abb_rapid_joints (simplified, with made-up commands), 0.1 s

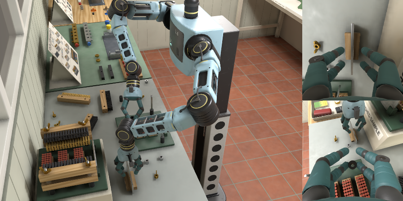R joints 105 -2 -127 106 -147 20 -8, 372 185 198, 20 68 -71, 96 -28 0, 13, tips 19 -15 131, 19 15 131, -19 15 131, -19 -15 131. L joints 59 70 -86 97 -104 66 29, 431 374 78, 0 0 -100, 100 -1 0, 35, tips 19 26 131, 19 -25 131, -19 -25 131, -19 25 131. Torso joints 860. Base. Camera 564 1303 1115, -20 -78 -59, -97 25 -1
T_ROB_R: MoveAbsJ [105.1,-1.8,-126.6,105.5,-147.4,20.2,-8.2], v10, fine, tool0;
T_ROB_R: g_MoveTo 13.1;
T_ROB_R: Set_thumb [18.5,-14.8,130.9];
T_ROB_R: Set_index [18.6,14.5,131.3];
T_ROB_R: Set_middle [-18.6,14.9,130.7];
T_ROB_R: Set_ring [-18.6,-15.2,130.9];
T_ROB_L: MoveAbsJ [58.6,70.1,-85.7,96.7,-104.5,66.1,28.7], v10, fine, tool0;
T_ROB_L: g_MoveTo 34.6;
T_ROB_L: Set_thumb [18.6,25.7,131.1];
T_ROB_L: Set_index [18.6,-25.0,131.0];
T_ROB_L: Set_middle [-18.6,-25.5,131.0];
T_ROB_L: Set_ring [-18.6,25.2,131.1];
Set_torso [860.3];
Set_base [0.0,0.0,0.0];

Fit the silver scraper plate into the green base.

T_ROB_R: MoveAbsJ [102.8,-2.9,-125.9,102.7,-145.5,20.4,-11.2], v150, fine, tool0;
T_ROB_R: g_MoveTo 12.7;
T_ROB_R: Set_thumb [18.5,-14.5,131.4];
T_ROB_R: Set_index [18.6,14.6,131.4];
T_ROB_R: Set_middle [-18.6,6.7,127.9];
T_ROB_R: Set_ring [-18.6,-5.2,127.9];
T_ROB_L: MoveAbsJ [56.7,68.1,-86.8,93.9,-105.5,63.2,28.0], v150, fine, tool0;
T_ROB_L: Set_thumb [18.6,25.9,131.1];
T_ROB_L: Set_index [18.6,-25.1,131.5];
T_ROB_L: Set_middle [-18.6,-25.5,131.4];
T_ROB_L: Set_ring [-18.6,25.2,131.6];
